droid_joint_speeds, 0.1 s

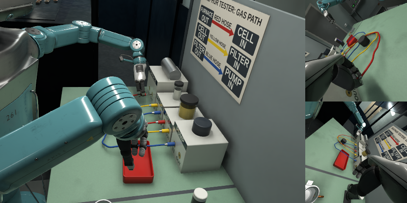R joints 111 51 -74 84 114 -81 -47, 568 -235 252, 15 -2 -99, 16 99 0, 30, tips 15 24 124, 21 69 125, 4 69 125. L joints 89 77 -83 85 125 -63 -83, 517 408 58, 18 -1 -98, -23 97 -5, 8, tips 15 -34 124, 21 -57 126, 4 -58 126. Torso joints 204. Base. Camera 600 -660 656, -1 86 -51, 99 8 11

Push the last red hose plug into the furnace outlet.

[0.00, 0.00, 0.00, 0.00, 0.00, 0.00, 0.00, 0.68, 0.000, 0.000, 0.000, 0.000, 0.000, 0.000, 0.000, 0.000, 0.000, -0.01, -0.03, 0.00, -0.03, 0.00, 0.00, -0.01, 1.00, 0.000, 0.000, 0.000, 0.000, 0.000, 0.000, 0.000, 0.000, 0.000, 0.000, 0.000, 0.000, 0.00]
